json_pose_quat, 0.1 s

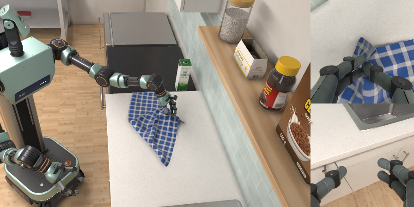R 734 -255 1013, 74 34 -57, 42 -91 0, 50, tips 0 -34 146, 12 33 147, -12 33 147. L 781 419 980, 44 26 -86, 20 -96 -19, 0, tips 0 10 146, 12 -4 148, -12 -5 146. Camera 1348 -701 2194, -38 62 -68, 80 59 9
{"right": {"position": [0.734, -0.255, 1.013], "rotation": [0.098, -0.866, -0.192, -0.451], "gripper": 0.050, "thumb": [0.000, -0.034, 0.146], "index": [0.012, 0.033, 0.147], "middle": [-0.012, 0.033, 0.147]}, "left": {"position": [0.781, 0.419, 0.980], "rotation": [0.117, -0.962, -0.074, -0.236], "gripper": 0.000, "thumb": [0.000, 0.010, 0.146], "index": [0.012, -0.004, 0.148], "middle": [-0.012, -0.005, 0.146]}}

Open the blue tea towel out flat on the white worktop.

{"right": {"position": [0.734, -0.256, 1.012]}, "left": {"position": [0.778, 0.413, 0.998], "rotation": [0.117, -0.962, -0.075, -0.235], "thumb": [0.000, -0.009, 0.137], "index": [0.012, 0.012, 0.140], "middle": [-0.012, 0.007, 0.141]}}
